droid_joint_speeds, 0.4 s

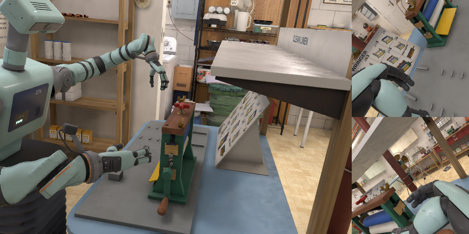R joints 32 73 -9 105 143 -35 39, 557 -237 204, 1 99 -11, 100 -1 0, 50, tips 13 8 104, 18 71 105, 3 71 105. L joints 18 92 25 102 134 -96 19, 469 419 216, 0 0 -100, -86 51 0, 48, tips 13 -9 104, 18 -69 105, 4 -70 105. Torso joints 155. Base. Camera 745 -881 504, -13 94 -30, 98 16 8

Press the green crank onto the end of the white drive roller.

[-0.06, 0.00, 0.12, 0.05, -0.06, -0.05, 0.11, 0.38, 0.000, 0.000, 0.000, 0.000, 0.000, 0.000, 0.000, 0.000, 0.000, 0.00, 0.00, 0.00, 0.00, 0.00, 0.00, 0.00, 0.40, 0.000, 0.000, 0.000, 0.000, 0.000, 0.000, 0.000, 0.000, 0.000, 0.001, 0.000, 0.000, 0.000]
